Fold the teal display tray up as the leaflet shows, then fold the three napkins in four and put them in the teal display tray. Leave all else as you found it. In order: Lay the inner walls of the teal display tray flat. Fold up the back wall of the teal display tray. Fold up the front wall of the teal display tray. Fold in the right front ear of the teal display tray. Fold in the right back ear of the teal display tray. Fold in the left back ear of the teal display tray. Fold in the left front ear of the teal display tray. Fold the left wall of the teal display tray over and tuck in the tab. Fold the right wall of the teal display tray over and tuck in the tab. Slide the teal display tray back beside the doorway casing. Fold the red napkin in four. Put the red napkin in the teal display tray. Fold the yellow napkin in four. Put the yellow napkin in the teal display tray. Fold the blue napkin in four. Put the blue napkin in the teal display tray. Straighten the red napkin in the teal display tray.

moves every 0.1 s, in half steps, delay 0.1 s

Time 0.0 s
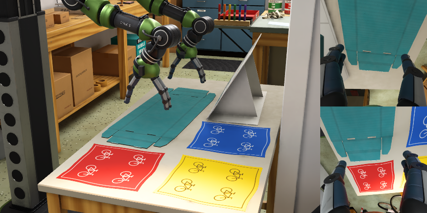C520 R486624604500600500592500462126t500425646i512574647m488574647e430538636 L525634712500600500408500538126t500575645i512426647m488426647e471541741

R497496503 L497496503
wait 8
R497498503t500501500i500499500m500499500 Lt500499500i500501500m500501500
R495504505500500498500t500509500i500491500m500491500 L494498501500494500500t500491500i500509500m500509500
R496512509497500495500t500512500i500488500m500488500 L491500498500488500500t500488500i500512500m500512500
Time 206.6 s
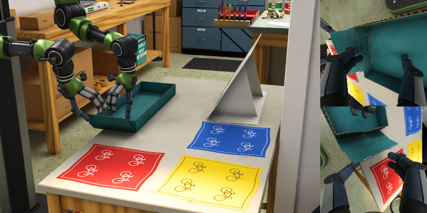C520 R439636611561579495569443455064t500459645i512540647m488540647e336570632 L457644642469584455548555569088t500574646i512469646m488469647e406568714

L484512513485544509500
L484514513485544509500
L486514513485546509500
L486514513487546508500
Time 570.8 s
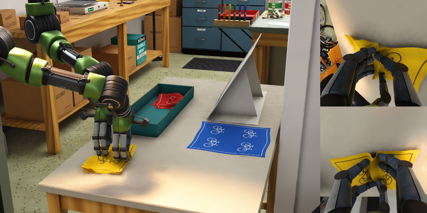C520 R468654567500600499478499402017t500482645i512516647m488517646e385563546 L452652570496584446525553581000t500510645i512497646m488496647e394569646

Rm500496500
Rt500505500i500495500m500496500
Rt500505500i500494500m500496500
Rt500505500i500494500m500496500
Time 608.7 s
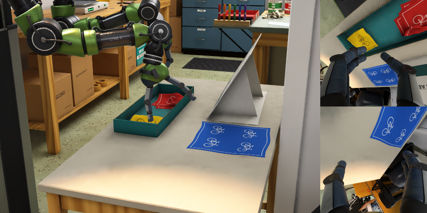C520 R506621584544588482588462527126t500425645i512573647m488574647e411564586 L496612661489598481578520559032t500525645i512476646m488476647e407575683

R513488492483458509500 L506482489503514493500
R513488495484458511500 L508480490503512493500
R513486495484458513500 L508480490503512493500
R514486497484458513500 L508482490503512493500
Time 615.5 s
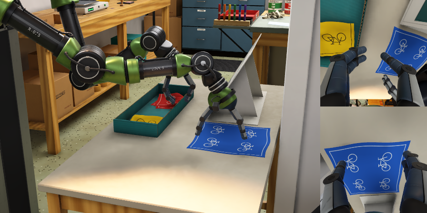C520 R545645586499600500405499530126t500425645i512573647m488574647e442586585 L514632634510599496599490488032t500525645i512476646m488476647e424619673

hold
R498506498
R498512498
R498524498
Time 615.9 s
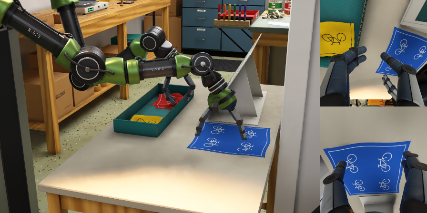C520 R545646586499600500405499530126t500425645i512573647m488574647e442586585 L514632634510599496599490488032t500525645i512476646m488476647e424620673

R496532499 L498500500
R494538499
R492538501
R492532501
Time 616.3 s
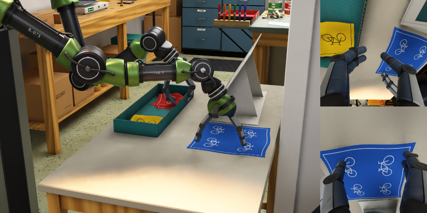C520 R545652586499600500405499530126t500425645i512573647m488574647e442586585 L514632634510599496599490488032t500525645i512476646m488476647e424620673

R494524499
R496512499
hold
hold
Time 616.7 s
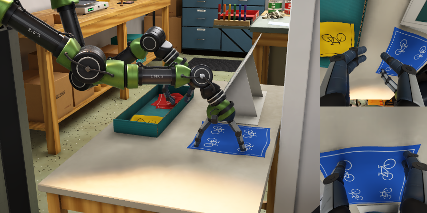C520 R545655586499600500405499530126t500425645i512574646m488574646e442586585 L514632634510599496599490488032t500525645i512476646m488476647e424620673

R495502497 L501500494500502500500
R493504493 L504500487
R490504490 L508500476500504502500
R485504486 L510500468502506502500
R482504479 L513500461502508502500
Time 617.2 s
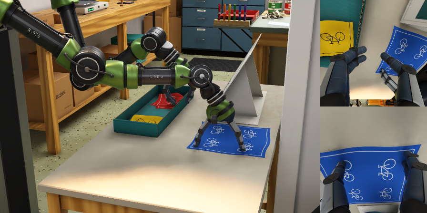C520 R544655585500600500405500530126t500425645i512574646m488574646e441587584 L515632632509600496599491486032t500525645i512476646m488476647e426619672

R478504471 L515502459502508502500
R474504468500502500500 L515500459500508502500
R473504466t500500501i500500501 L515500459500508502500
R471504465 L515500459500506502500
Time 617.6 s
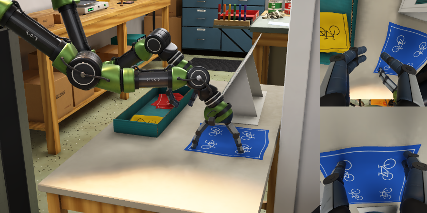C520 R542655581500600500405500530126t500425645i512574646m488574646e439590582 L517633626508600497598492482032t500525645i512476646m488476647e429618669

R471502465 L517502458502506502500
R471504467t500501500 L517504458503506504500
R473504466500502500500 L517506458503508504500
R474504468 L517506462
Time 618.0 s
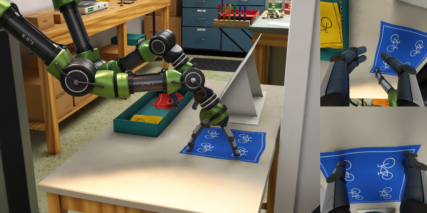C520 R537655575500600500405500531126t500425646i512575647m488574646e433596579 L521633618505600498597494477032t500525645i512476646m488476647e435615664

R474504468i500499500 L520506466500506502500
R474506468 L522508467500506502500
R473506466500502500500 L524510467
R471506467 L524510467500504502500
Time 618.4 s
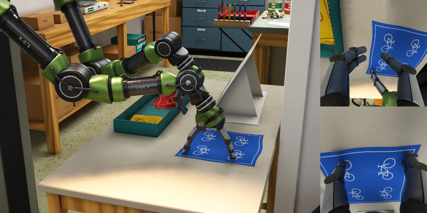C520 R534655570500600500405500532126t500425646i512575647m488574646e431598578 L524635613504600499597496474032t500525645i512476646m488476647e438613661

R471504467i500498500 L525510469500504502500
R471504467 L527510469500506502500
R473504466 L527512471
R473504466498502500500 L527510471500504500500
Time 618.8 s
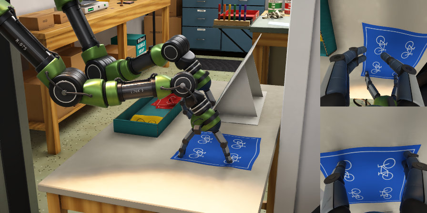C520 R530655564500600501405500533126t500425645i512574646m488574646e426602575 L530637606502600499596498471032t500525645i512476646m488476647e444610657

R472504469i500499501 L527510473500504500500
R469504467t500501500 L527510471500504502500
R470506469 L527512471500504502500
R471506467500502500500 L527512469500504502500
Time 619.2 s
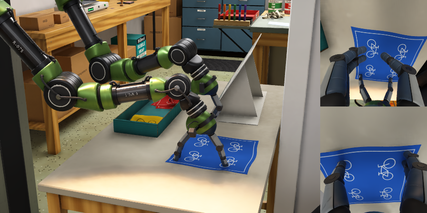C520 R526655559500600500406500534126t500425645i512574646m488574646e423605573 L535639601501600500595499469032t500525645i512476646m488476647e449606653

R474504468 L525510471500504502500
R479504473 L520508476500504500500
R484504481 L515506483500504500500
L508504490
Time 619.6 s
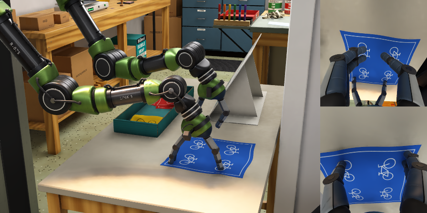C520 R522655554500600500406500534126t500425645i512575646m488574646e420606572 L539641597500600500594500467032t500525645i512476646m488476647e453602650

R493504493500500500500
Ri500497501
Rt500499500
Rm500499501
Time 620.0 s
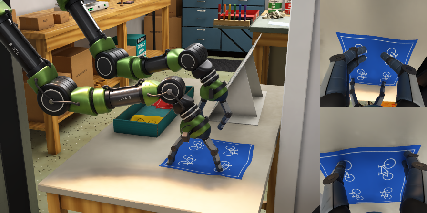C520 R522655553500600500406500535126t500425645i512575646m488574646e420606571 L540641596500600500594500466032t500525645i512476646m488476647e453602650

hold
R496504501
Rt500501500
L500498502
Ri500498501
Rt500501501
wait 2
Rm500500499
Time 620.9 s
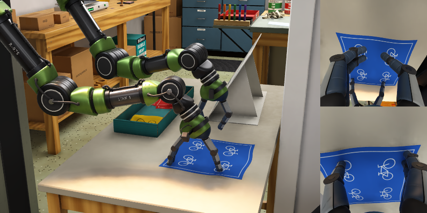C520 R522655553499600500406499535126t500424645i512574647m488574647e420606571 L540641596500600500594500466032t500525645i512476646m488476647e453602650

R496500501i500498501
R498494500
R498482500
R500470500i500499501
